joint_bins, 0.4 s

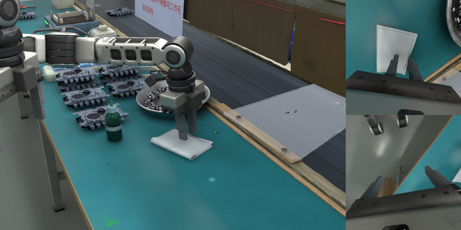R joints 108 0 -85 79 -73 98 -99, 397 74 947, 0 0 -100, 0 100 0, 110. L joints 76 42 -65 44 69 -88 -23, 586 438 776, 9 4 -100, 37 92 7, 26. Torso joints 266. Camera 882 -460 1297, -31 84 -45, 94 34 -3

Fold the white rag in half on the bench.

128 128 128 128 128 128 128 255 130 127 128 124 128 128 125 61 128
